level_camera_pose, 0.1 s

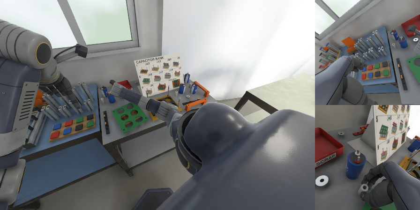R -205 552 615, -23 95 21, 67 0 74, 10, tips 15 32 124, 24 59 126, 6 56 125, -10 40 63, -21 39 57. L -329 267 303, 0 100 0, 74 0 -67, 96, tips 15 12 123, 21 -106 124, 4 -106 125, -13 -107 122, -28 -104 102. Base. Head -48 45. Camera 594, 0 71 71, 100 0 0
R449638404477595521567500574010t500500500i500500500m500500500r500500500l500500500 L418567326500600500574500433096t500500500i500500500m500500500r500500500l500500500 B500500500 E500500

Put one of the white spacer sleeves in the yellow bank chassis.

R449635404477595521567500574000t502510497i499493498m500496498r500500497l500501499
